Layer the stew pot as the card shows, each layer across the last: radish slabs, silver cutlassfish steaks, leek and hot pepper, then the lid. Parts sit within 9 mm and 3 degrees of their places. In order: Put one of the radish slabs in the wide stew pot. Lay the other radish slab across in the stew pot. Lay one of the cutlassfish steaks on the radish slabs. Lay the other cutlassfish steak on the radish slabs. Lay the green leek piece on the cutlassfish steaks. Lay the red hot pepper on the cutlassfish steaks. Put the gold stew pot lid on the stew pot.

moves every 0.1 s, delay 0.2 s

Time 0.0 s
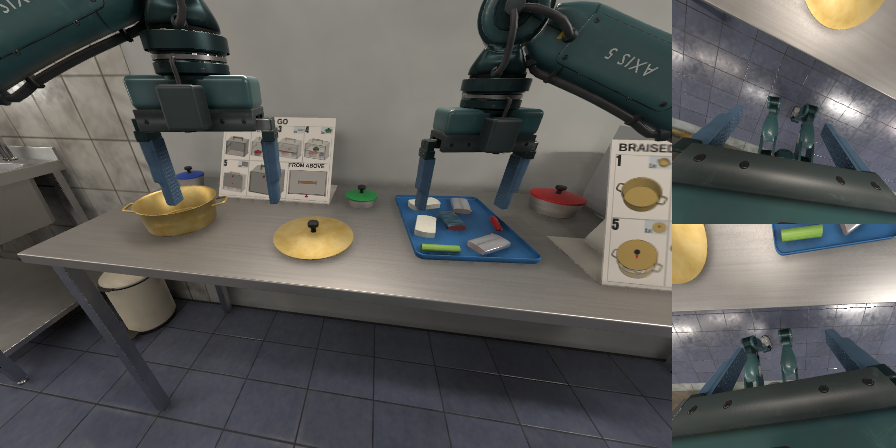C529 R545538335500600500600500503110e600517295 L465530322500600500600500503110e405509293 E498529

hold
E490499
E465496
E431492
E402489
E388487
E393487
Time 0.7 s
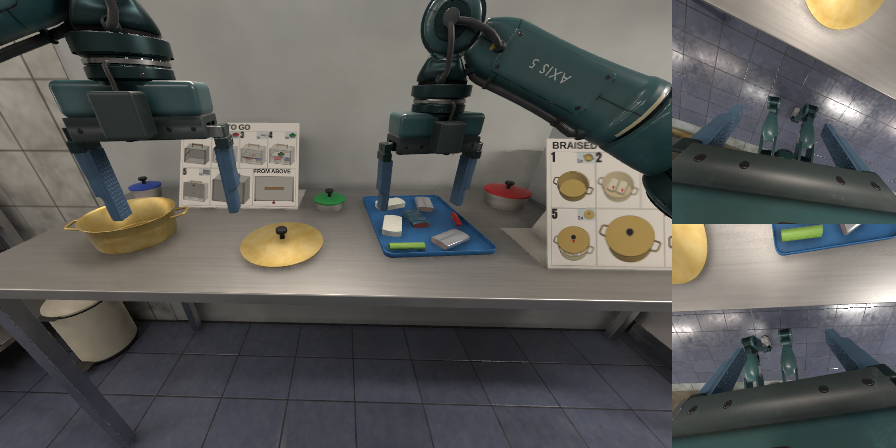C527 R512538344500600500595500533110e576517322 L440530307500600500594500533110e390510262 E481527

E416490
hold
hold
hold
hold
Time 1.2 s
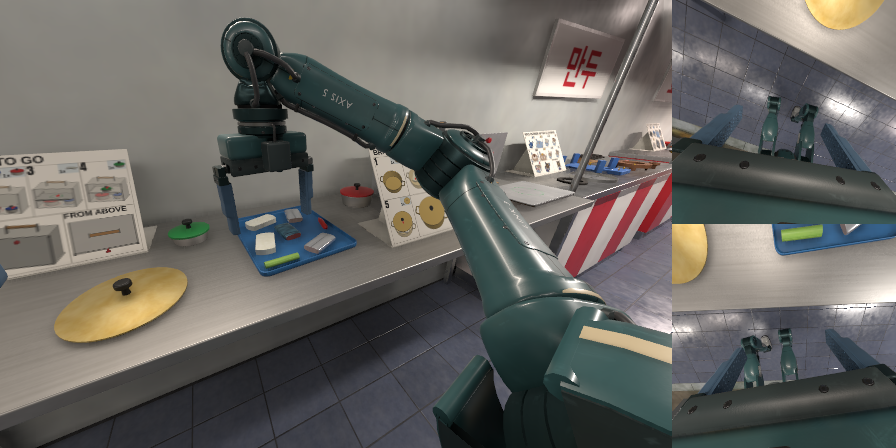C525 R472539341500600500577500563110e539518343 L417531282500600500577500563110e386511223 E460525

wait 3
R500499500 L500499500
R500496500e500496500 L500496500e500496500
R500489500e500489500 L500490500e500489500
R500483500e500483500 L500483500e500483500
R500478500e499479500 L500478500e501479500
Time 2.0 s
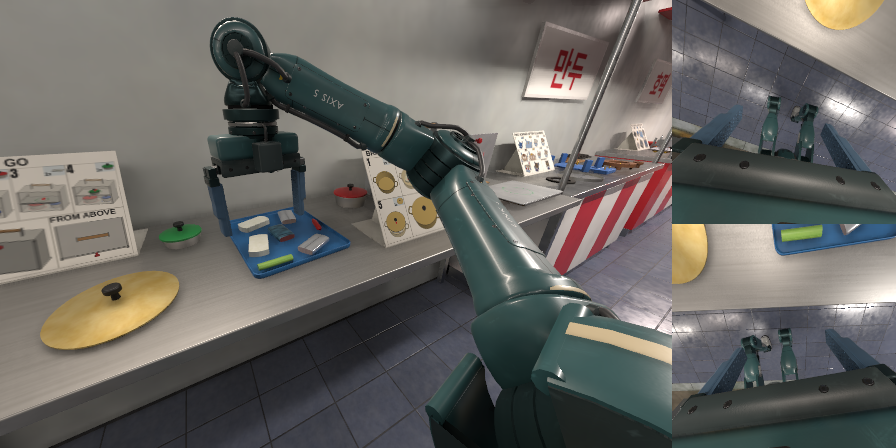C525 R472539341500600500577500564110e539517343 L416531282500600500577500564110e386510222 E460525

R500474500e498477499 L500474500e502477501
R500476500e499478499 L500476500e501479501
R500480500e500480500 L500479500e500480500
R500481500e500480500 L500481500e500480500
R500482500e500481500 L500482500e499481500
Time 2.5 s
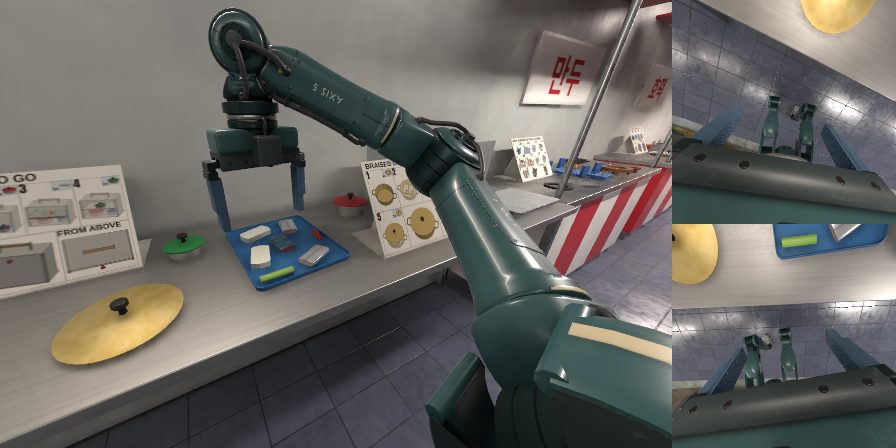C525 R472537341500600500577500564110e538517343 L416529282500600500577500564110e387510222 E460525

R500481500e500481500 L500481500e499481500
R500481500e500480500 L500480500e500480500
R500479500e500480500 L500479500e500479500
R500479500e500479500 L500479500e500479500
R500480500e500479500 L500480500e500480500
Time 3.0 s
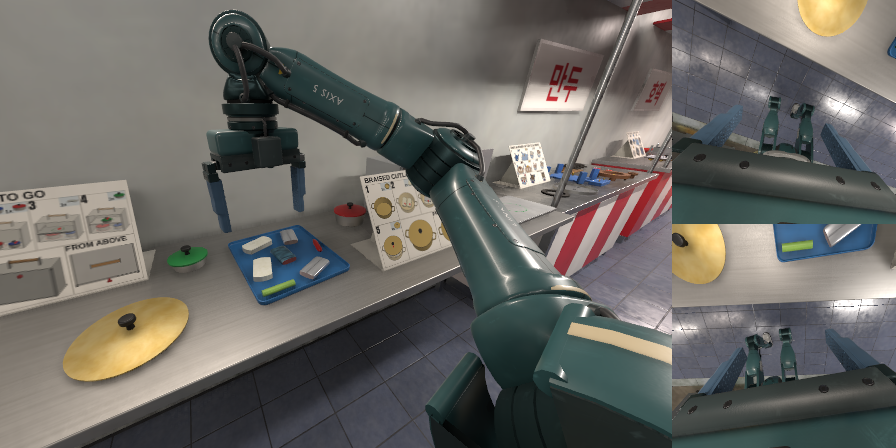C525 R472537341500600500577500564110e538516343 L416529282500600500577500564110e387509222 E460525

R500480500e500480500 L500481500e500480500
R500481500e500481500 L500481500e500480500
R500485500e501482501 L500484500e499482499
R500491500e502487501 L500490500e498487499
hold
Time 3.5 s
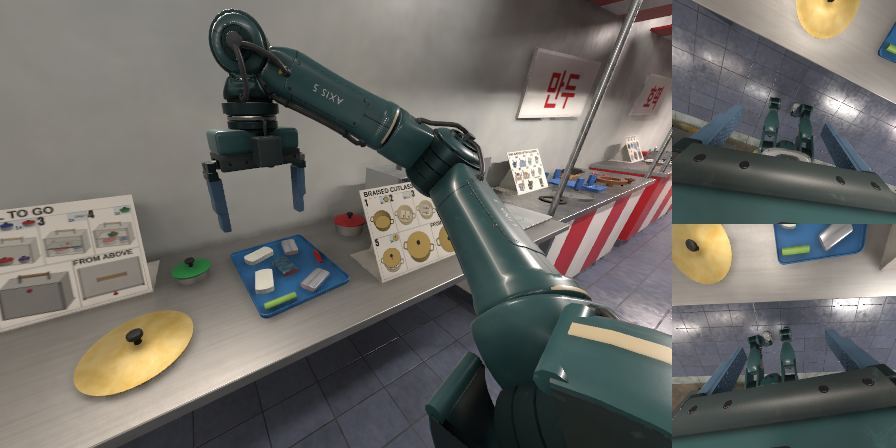C525 R472538341500600500577500564110e538518343 L416530282500600500577500564110e386510222 E460525

hold
hold
hold
hold
R500499500 B501499500
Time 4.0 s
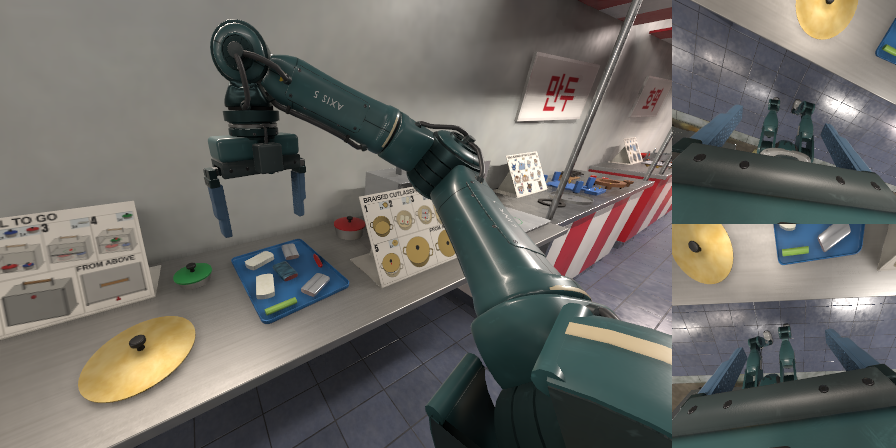C525 R472539341500600500577500564110e539518344 L416531282500600500577500564110e386511222 E460525

B507497498
B517493494
B527488491
B536484488
B544480485
B551477483
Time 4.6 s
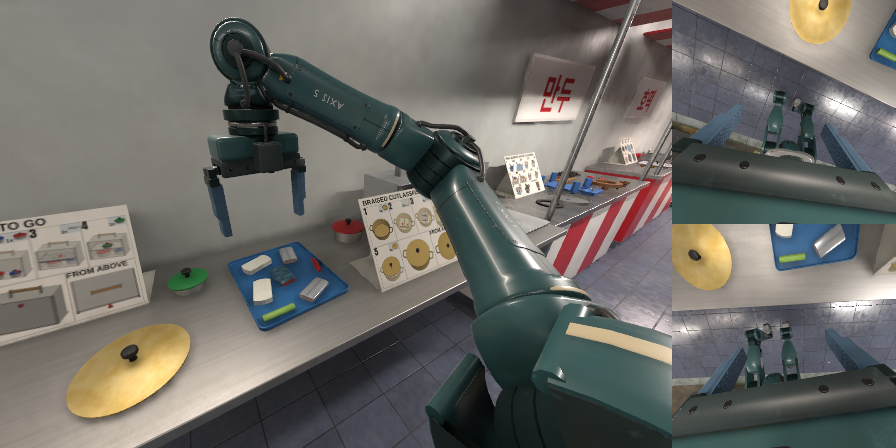C525 R472539341500600500577500564110e539518346 L416531282500600500577500564110e385511225 E460525

B556475481
B558474480
B559474480
B558474480
B556475481
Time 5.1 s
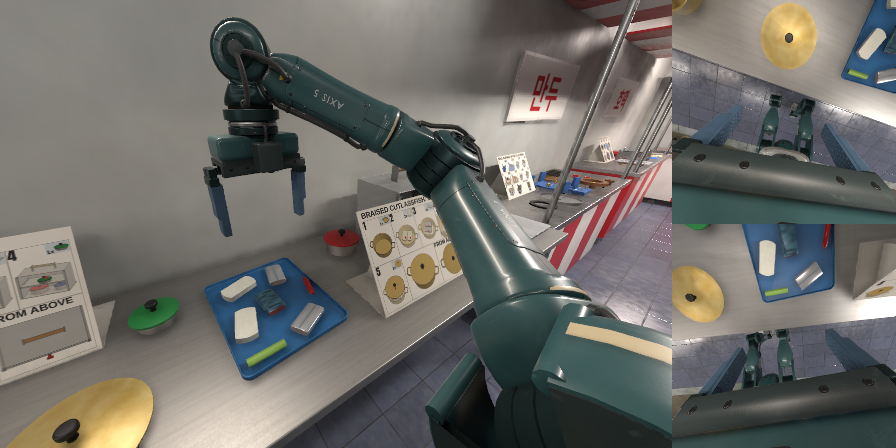C525 R472539341500600500577500564110e539518343 L416531282500600500577500564110e386511222 E460525

B551477483
B545480485
B538483487
B529487490
B519492493
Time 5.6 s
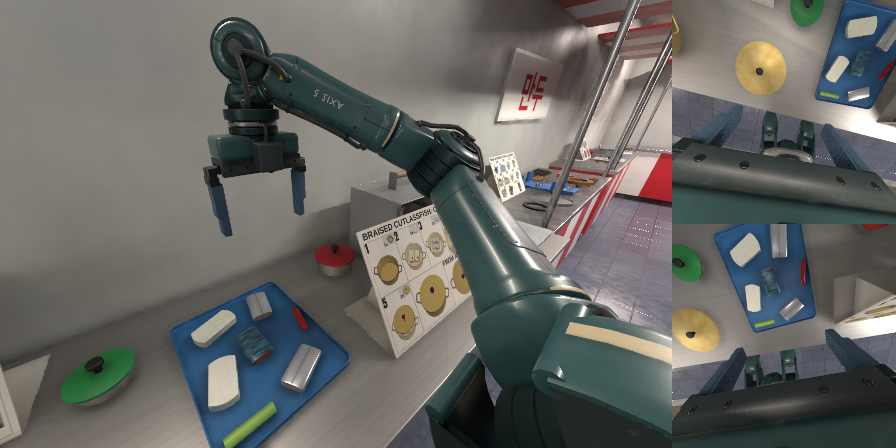C525 R472539341500600500577500564110e539518343 L416531282500600500577500564110e386511222 E460525

B509496497
hold
hold
hold
hold
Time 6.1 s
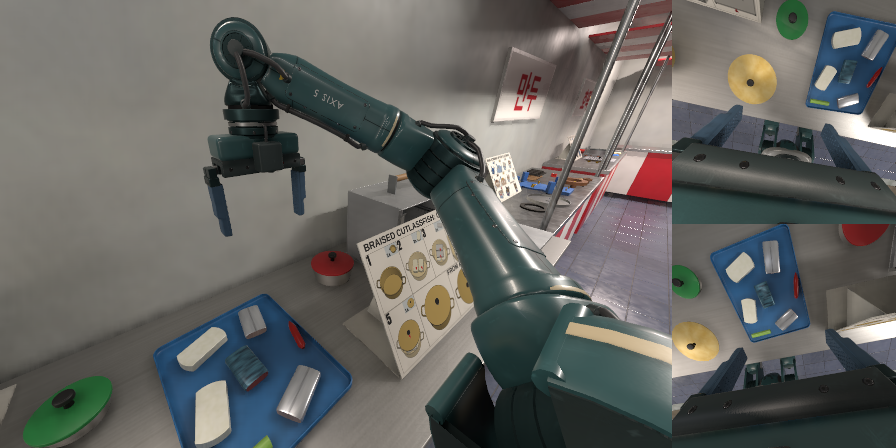C525 R472539341500600500577500564110e539518344 L416531282500600500577500564110e386511222 E460525

hold
E511508
E537525
E571548
E600567
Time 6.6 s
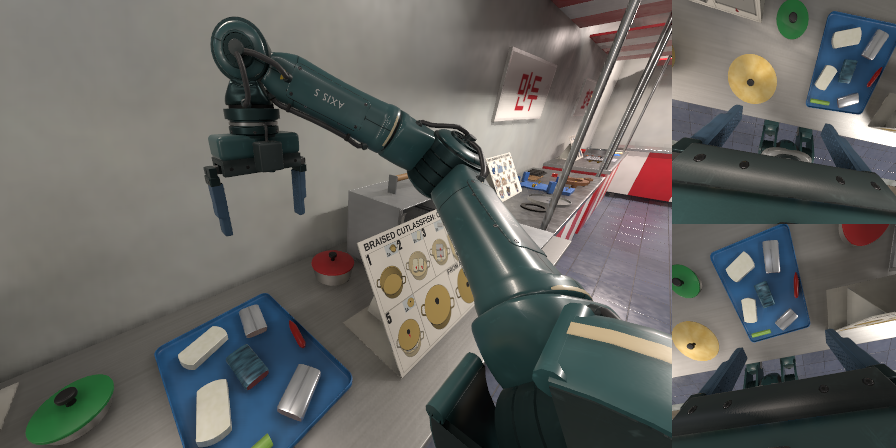C526 R474539342500600500579500562110e541518343 L418531284500600500579500562110e386510225 E461526

E614577
E610575
E589560
E555537
hold
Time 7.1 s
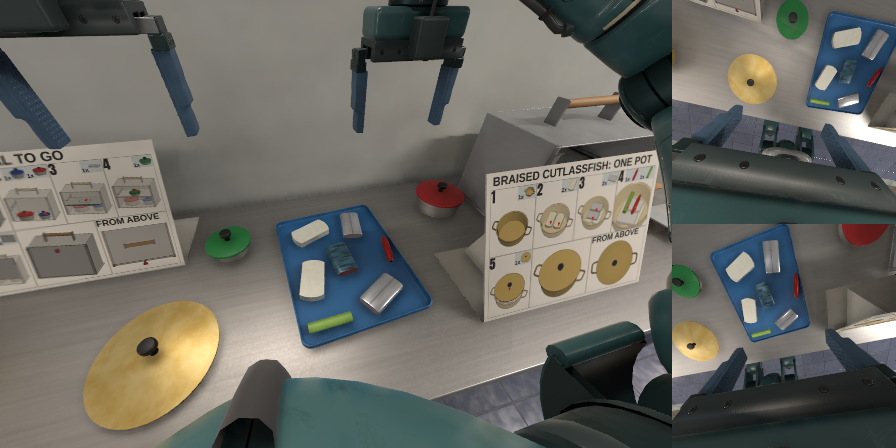C546 R534532342500600500599500513110e592511308 L456524320500600500599500514110e399504286 E492547

hold
hold
hold
hold
hold
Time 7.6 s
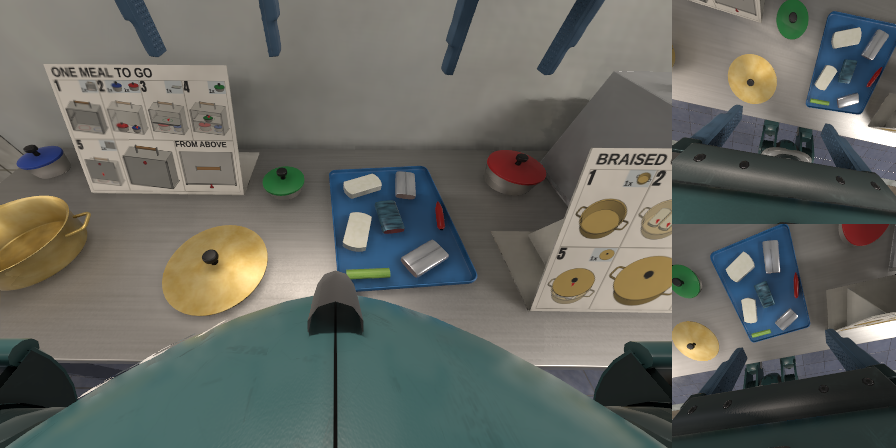C552 R549531337500600500600500500110e602510296 L468523327500600500600500500110e407502300 E500552

R500500501500500500462 L501502500500500500460
R500501501500501500500e500496498 L503505501500500500460e500497498
R500502503500502500500e500494497 L506509502500501500460e500493496
R500503504500503500500e499494498 L508512502500501500466e501493496
R499504506500504500500e498495499 L511517503500502500500e503494498
R499504508500506500500e497495500 L514521504e505495500
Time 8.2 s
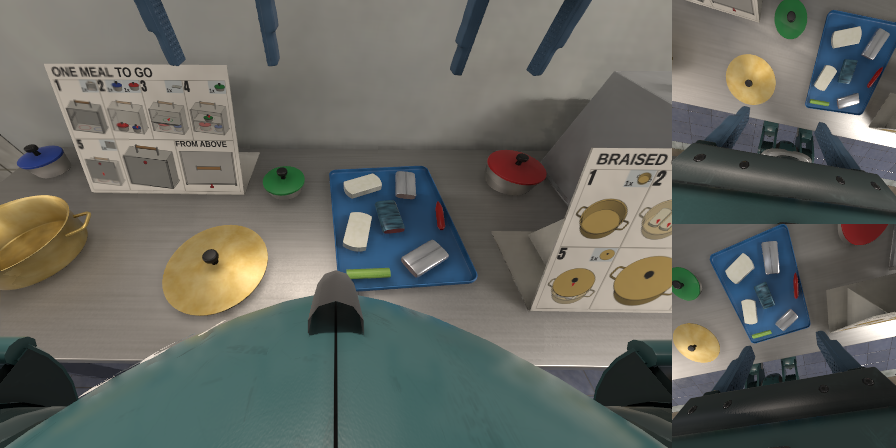C552 R548531338500600500600500497077e602508295 L470526327500600500600500499082e407500299 E500552

R499504510500507500500e496495500 L516524504500502500500e507497502
R499505510500507500500e496496501 L517527505500502500500e509503506
R498507511500507500500e496494500 L520531505500502499500e511508511
R498507512500508500500e495492499 L523535506500503499500
R499507513501509500500 L524538506500503500500
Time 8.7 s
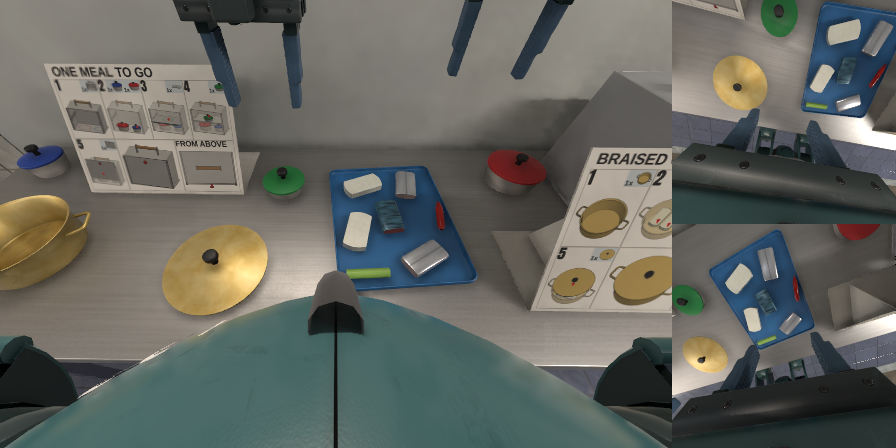C552 R548535344500600499599500483072e599505295 L481543330500600500600500494066e412501302 E500552

R499507513501509500500 L524539507500503500500
R499507513500510500500 L525540508501503500500
R497508514500510500500 L526541508501503500500
R497508515500510500500 L527541507500503499500
R498508515500510500500 L527541507500504499500
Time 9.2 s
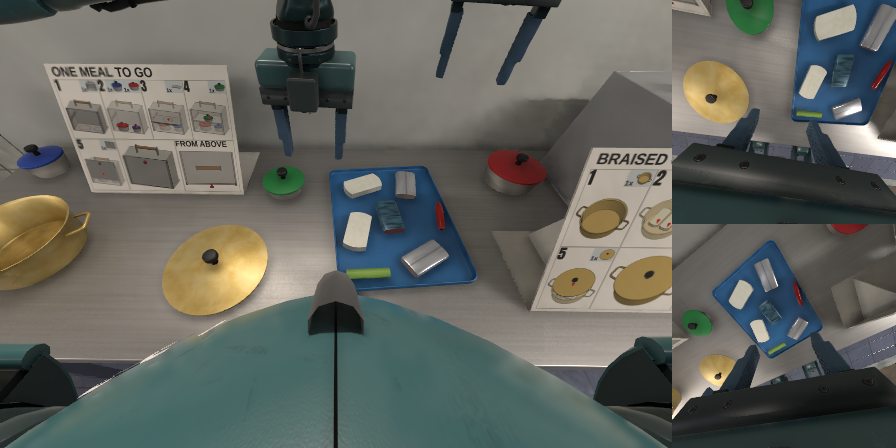C552 R547538351500600500594500467072e596504298 L493563334499600500599501489066e422510310 E500552

R498508515501510500500 L526540507
R498508515501509500500 L525540507501503500500
R498507514500509500500 L523539505500503500500
R499507513500509500500 L520537504500503500500
R499506512500508500500 L515535503501503499500
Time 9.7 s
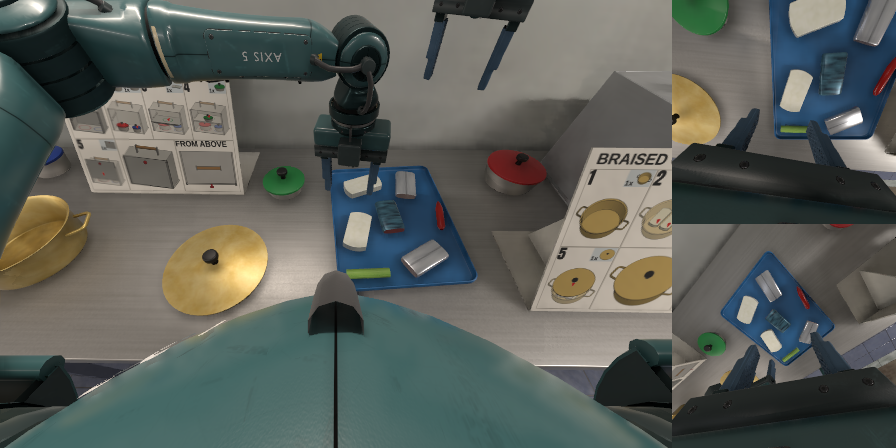C552 R546543359500600500585500448072e591506302 L508587337499600500598501483066e436522316 E500552

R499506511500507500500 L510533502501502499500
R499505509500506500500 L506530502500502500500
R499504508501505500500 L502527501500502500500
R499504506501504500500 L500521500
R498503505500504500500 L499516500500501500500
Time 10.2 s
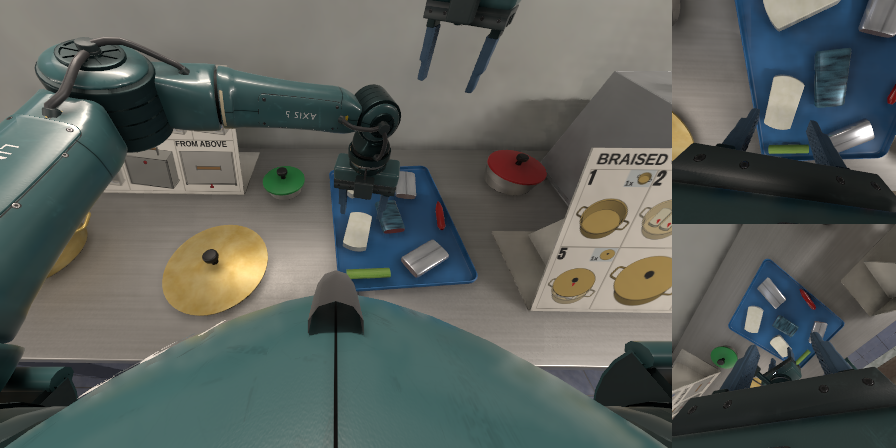C552 R545545364500600500579500439072e587507304 L513603338500600500598500479066e442532317 E500552

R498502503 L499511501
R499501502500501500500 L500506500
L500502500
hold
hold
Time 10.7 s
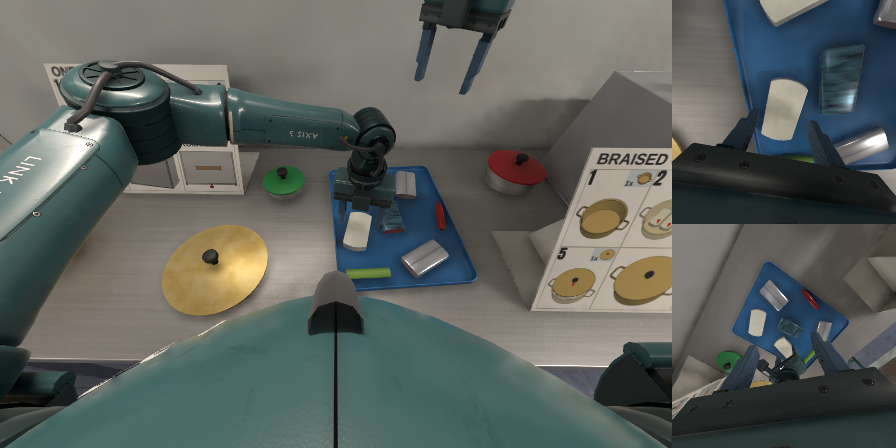C552 R545546366500600500577500436072e586508305 L512608338500600500597500478066e443535318 E500552

hold
R501500500 L500500502
L499501504
L499502507500501500500
L499503510
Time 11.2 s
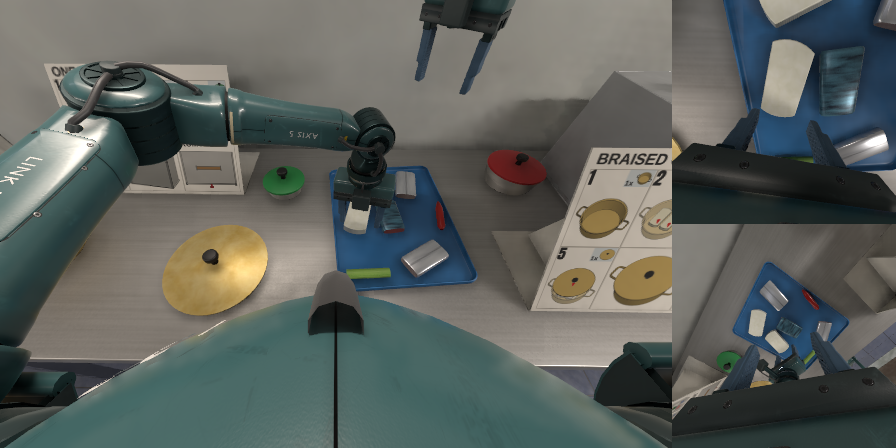C552 R545546366500600500577500436072e586508305 L512608339500600500598500478066e443535318 E500552

L500504513
L501506513
L501510510
L500514507
L500514504500501499500
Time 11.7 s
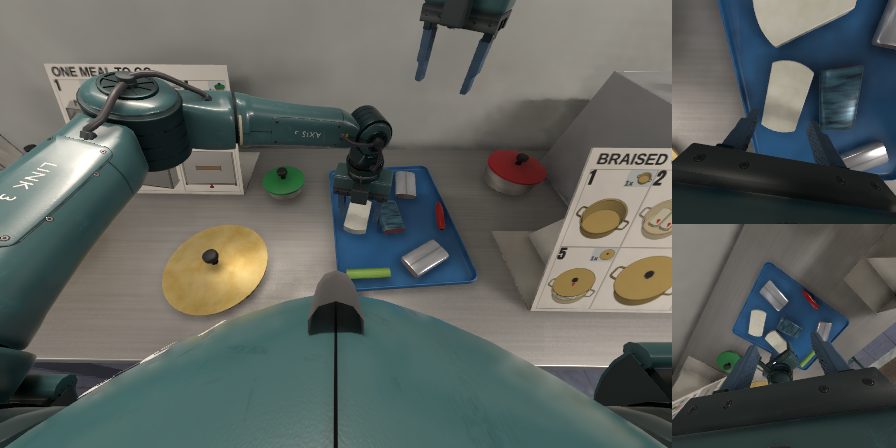C552 R545546366500600500577500436072e586508305 L512612346500600500597500477066e445538318 E500552

L501512501
L500508500
L500505500
hold
hold
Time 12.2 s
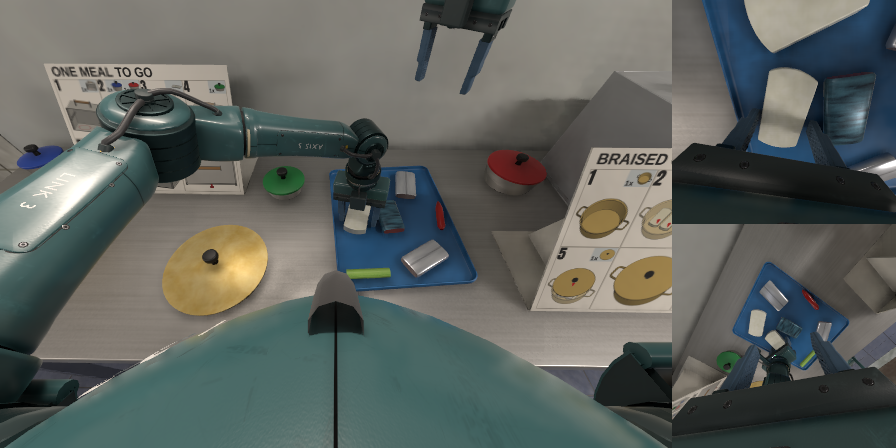C552 R545546366500600500577500436072e586508305 L512617346500600500597500476066e446541317 E500552

L501500500
hold
L500500500
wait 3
L499500500
hold
hold
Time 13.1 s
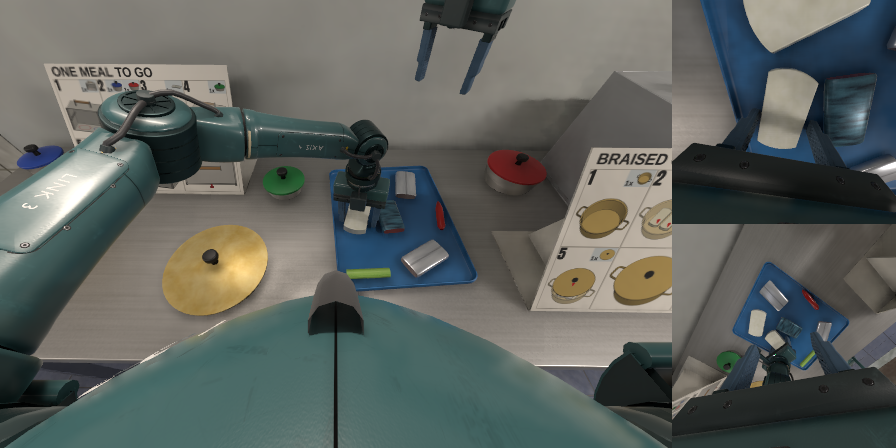C552 R545546366500600500577500436072e586508305 L512617346500600500597500476066e446542317 E500552

hold
L500500499501500500494
hold
L500500500500500500500
L500500501499500500494
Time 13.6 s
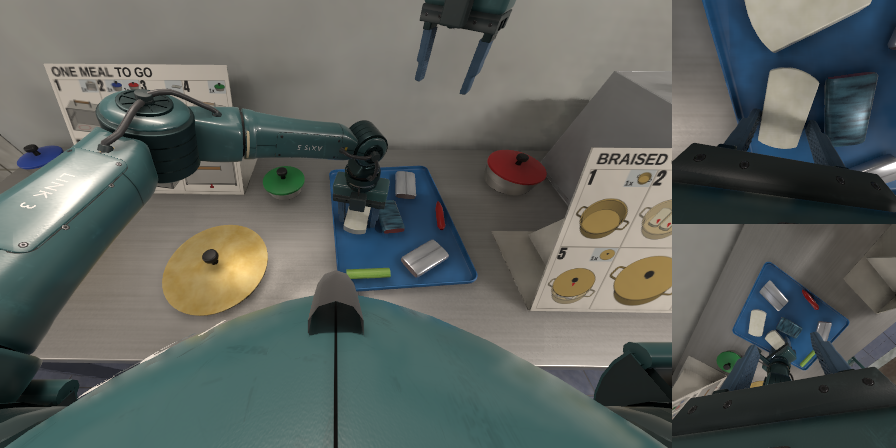C552 R545546366500600500577500436072e586508305 L512617346500600501597500476060e446541317 E500552

L501500500
L501500499500500500494
hold
hold
hold
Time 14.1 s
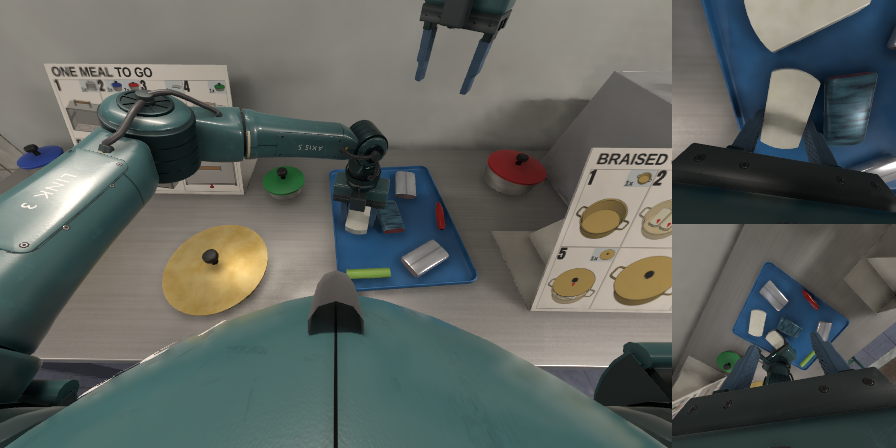C552 R545546366500600500577500436072e586508305 L512617346500600500597500476052e446541317 E500552

L500500500500500500494
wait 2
L500497500
L500493500
L500487500
L500482500
L500476500
R499501500 L499470500
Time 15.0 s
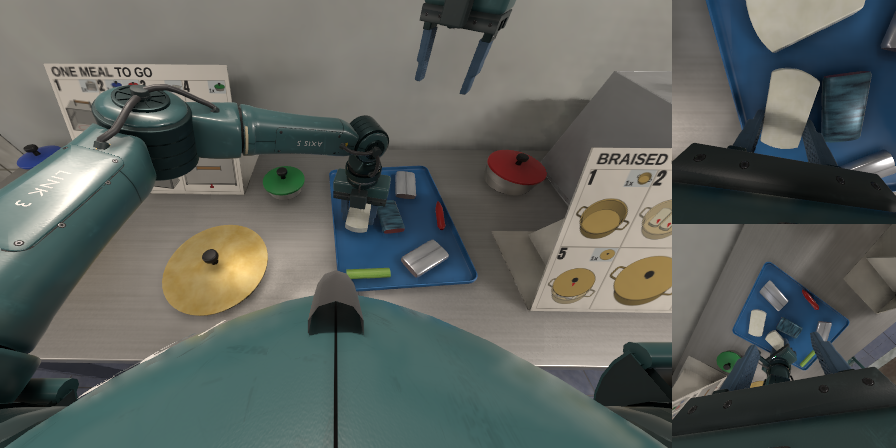C552 R545546366500600500577500436072e586508305 L512612346500600500597500476051e445539318 E500552

R498503501500501500500 L497466498500499500500
R495507502500502500500 L492465497500498500500
R490514503500504500500 L482468492500496500500
R486521505500505500500 L470473488500494500500e467478496
R482529507500506500500 L461481483500492500500
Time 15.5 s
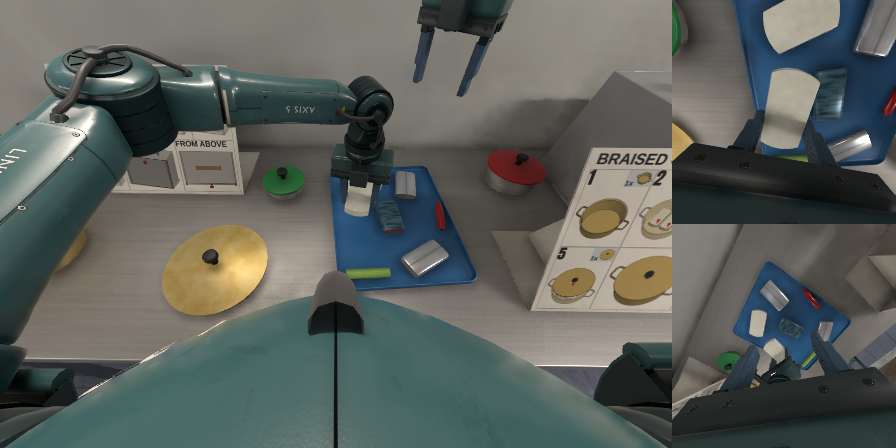C552 R543549367500600500575500434072e584509306 L510596345501600501598500478051e438529317 E500552

R479534508500508500500 L456488480499490501500
R476539510500509500500 L455493480499489501500
R474541511500510500500e478516511 L455494481499488500500
R473543511500510500500e475518511 L456495482499487500500
R473544510501510500500e475522511 L457496482500487501500
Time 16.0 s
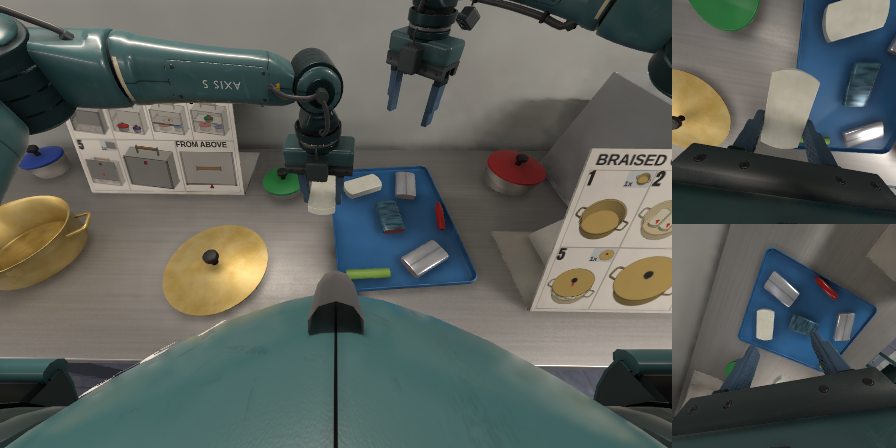C552 R532567371500600499565500424072e575517312 L488588335500600501600500496051e414522311 E500552

R475545509501510500500e475522509 L460496484500487501500
R479545508500510500500 L463496485499487500500
R486543506500510500500 L467496487499488500500
R493540503501509500500 L471497489500490501500e476497480
R498534501501507501500 L477498491500492501500e481497483
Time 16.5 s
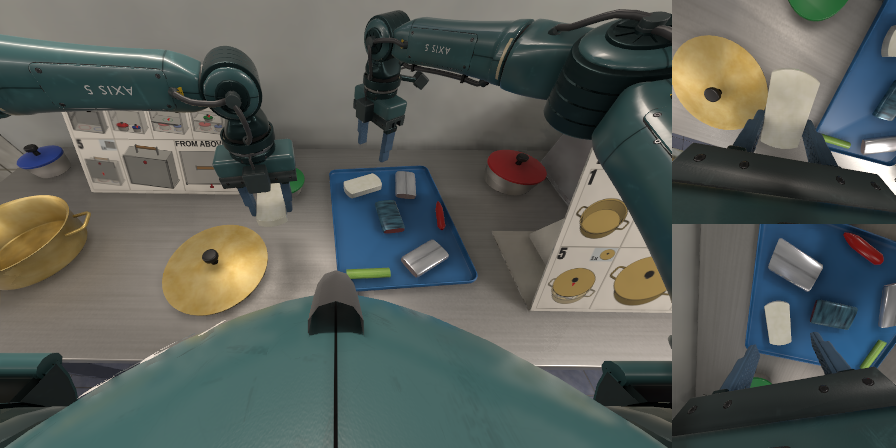C552 R519594376500600499547499412072e562530317 L464585326500600501597500523051e394521299 E500552

R501528500500505500500 L483497492500493500500
R501520500500503500500 L488498495499495500500
R499512500501502500500 L492499497499497500500
R500505500
R500501500
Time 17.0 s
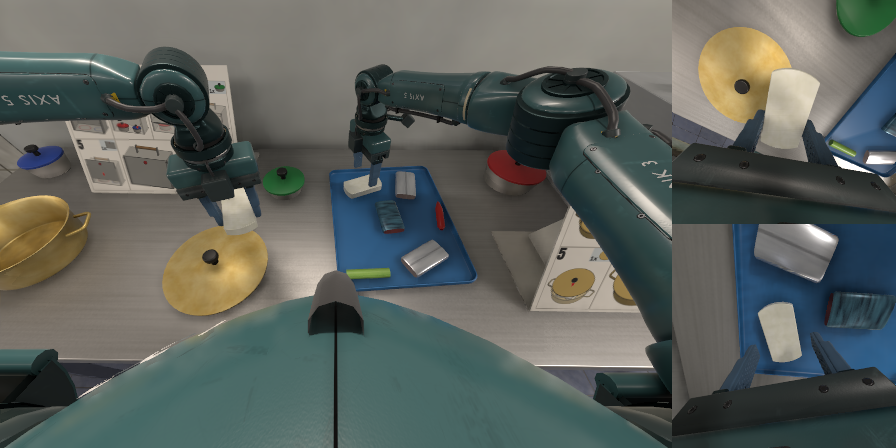C552 R518607377500600500539500408072e561537317 L455584322500600500594500533051e387521292 E500552

hold
hold
R500502500 L500499500
R500506501
R500510502
R500513502
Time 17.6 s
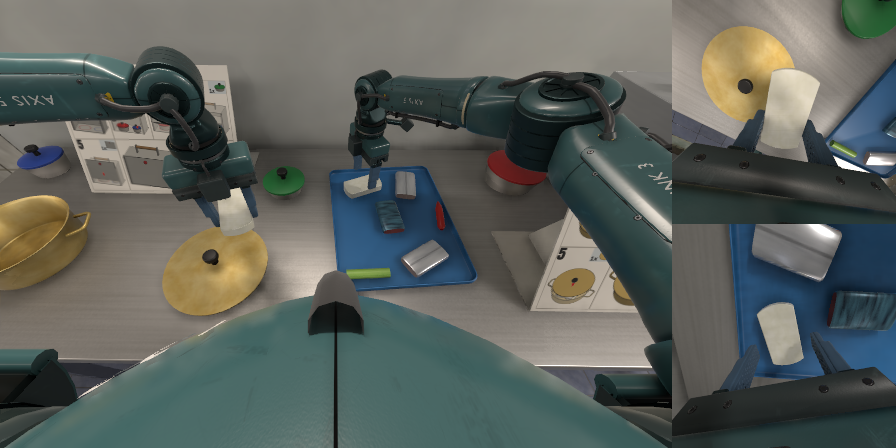C552 R518609377500600500539500408072e560538317 L455584322500600500594500534051e386521292 E500552

R500515501499500501500 L500500500
R500515501
R500512500
R500507500
hold
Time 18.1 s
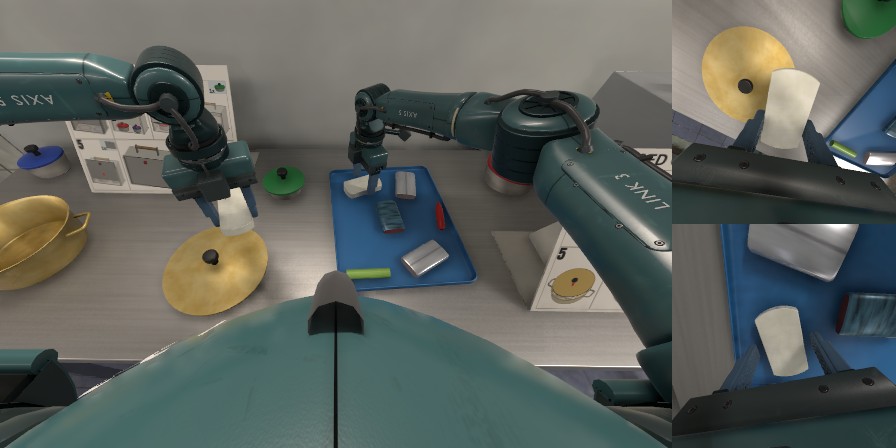C552 R518617377499600499539500408072e558543317 L455584322500600500594500534051e386521292 E500552

R500501500
hold
hold
R501500500500501500494
hold
R500500500500500500494
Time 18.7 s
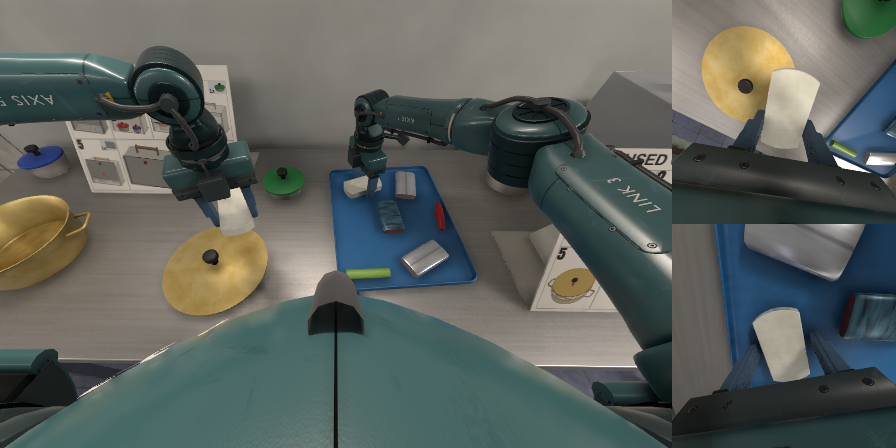C552 R518618378499600500538500407066e558543317 L455584322500600500594500534051e386521292 E500552

hold
R500500500500500500494
R500500500
R500500500500500500494
hold
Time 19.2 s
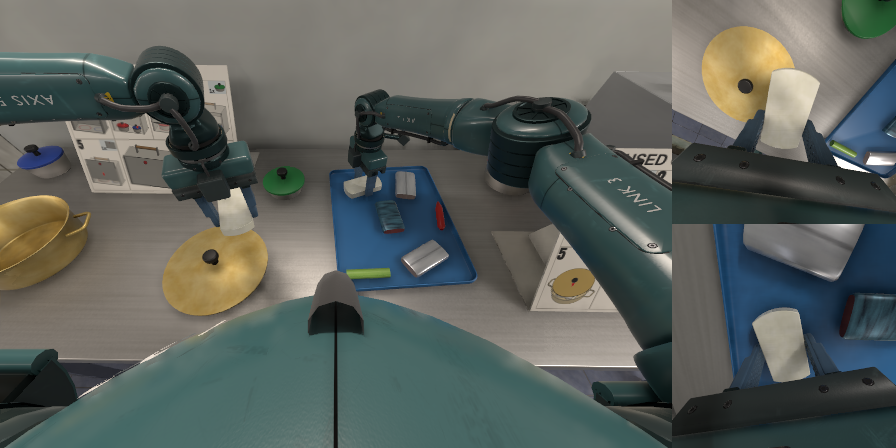C552 R518618378499600500538500407055e558543317 L455584322500600500594500534051e386521292 E500552

hold
R500500500500500500494
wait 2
R500499500
R500498500
R500496501
R500495501
R499494500
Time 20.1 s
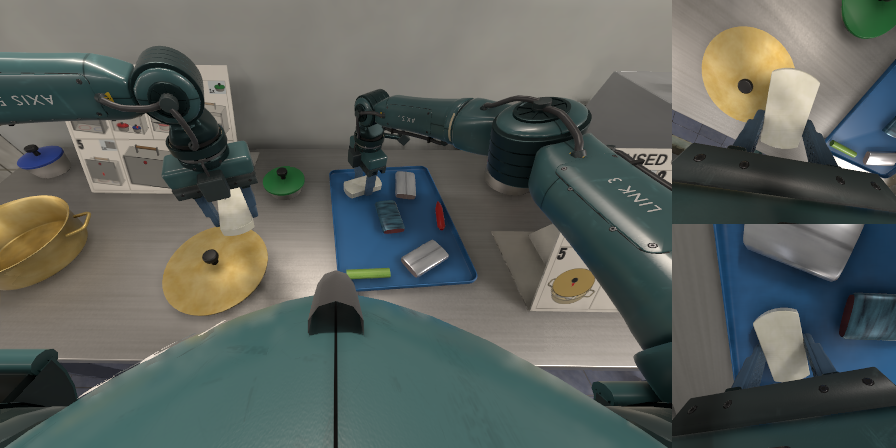C552 R518617378499600499538500407052e558543317 L455584322500600500594500534051e386521292 E500552

R500492499500499500500
R500490499500498500500
R500489499500497500500
R500488499500495500500
R500486500500494500500
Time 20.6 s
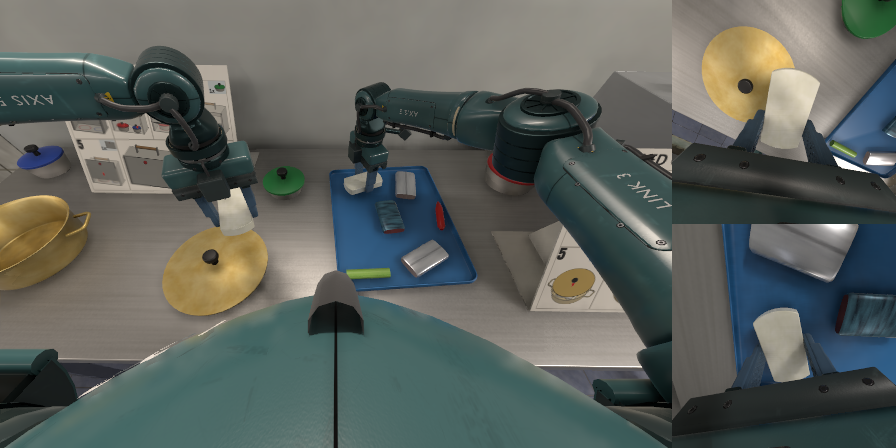C552 R518613378499600500540500408052e559540317 L455584322500600500594500534051e386521292 E500552

R500485500500492500500
R500485499500491500500
R500484498500490500500
R500482497500489500500
R500482495500488500500
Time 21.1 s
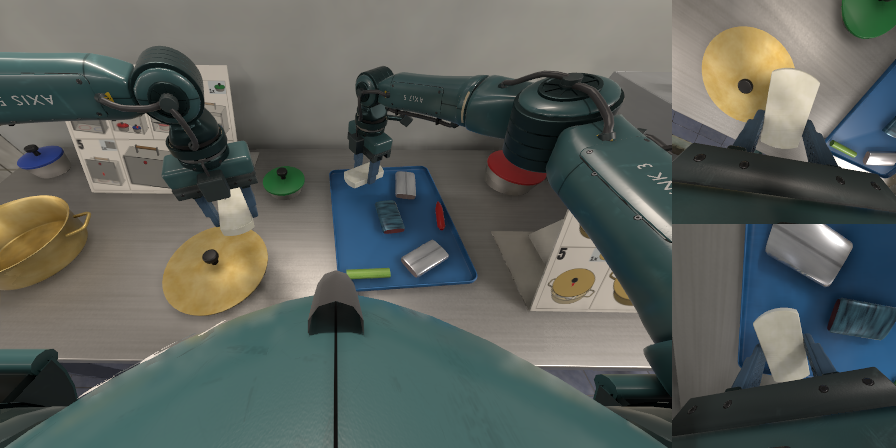C552 R518605377499600500553500415052e561536317 L455584322500600500594500534051e386521292 E500552

R500483492500486500500
R500484489500485500500
R499485487500485500500
R499486485499484500500
R499488483499483500500
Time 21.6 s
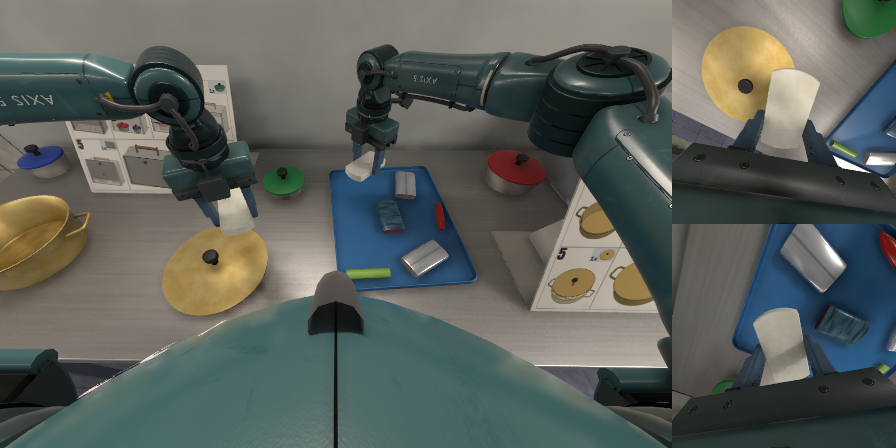C552 R518595372499600500575501433052e567530316 L455584322500600500594500534051e386521292 E500552

R499491482500483500500
R499493482500483500500
R499493481500483500500
R499494481500483500500
R499495481500483500500
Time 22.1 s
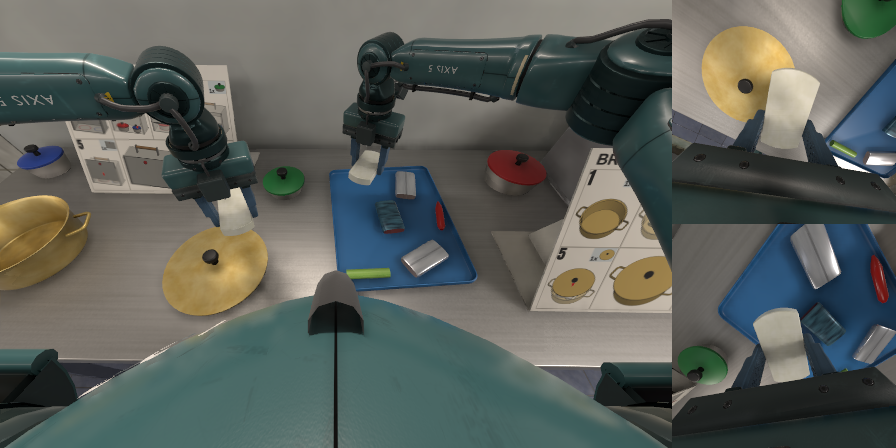C552 R517590362500600500592500461052e574526314 L455584322500600500594500534051e386521292 E500552

R500495482499483500500e508494497
R500495483499483500500e508492496
R499496484500484500500e507495497
R499496485500485500500
R500495486500486500500
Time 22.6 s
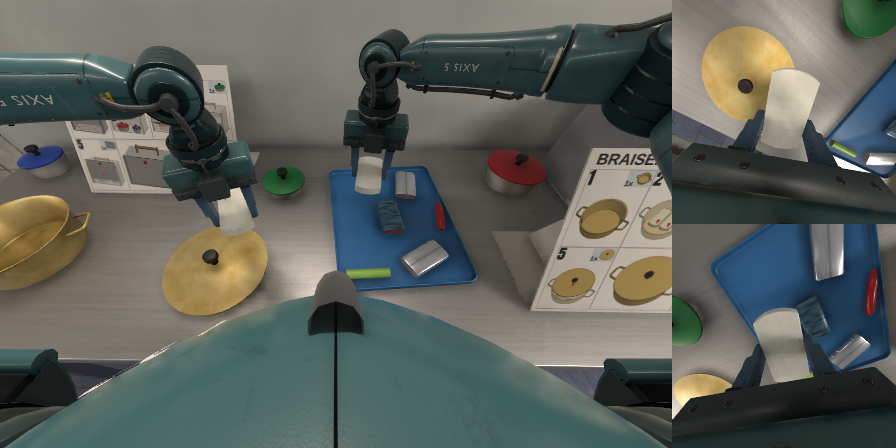C552 R517588354500600500600500490052e579523312 L455584322500600500594500534051e386521292 E500552

R499495486500486500500
R499496486500487500500
R499497488500489500500
R499497490500490500500
R500497491499491499500
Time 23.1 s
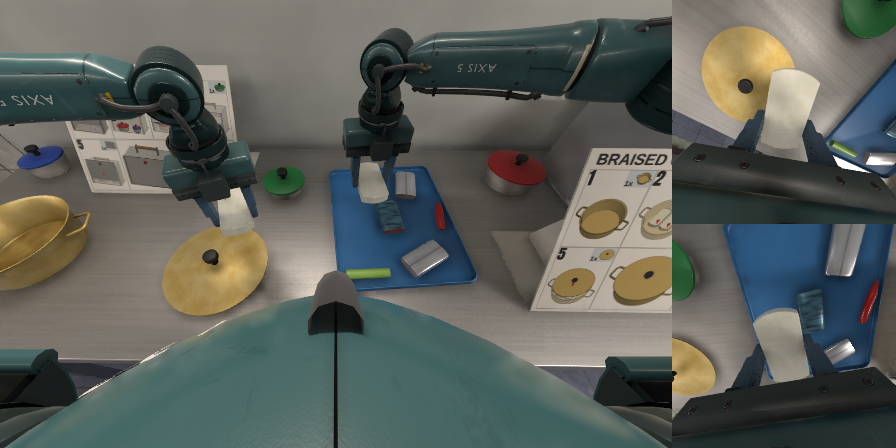C552 R516586346500600500599500517052e583522311 L455584322500600500594500534051e386521292 E500552

R500498492499492499500
R500498494500493500500
R500498496500495500500
R500499497500497500500
R500499498
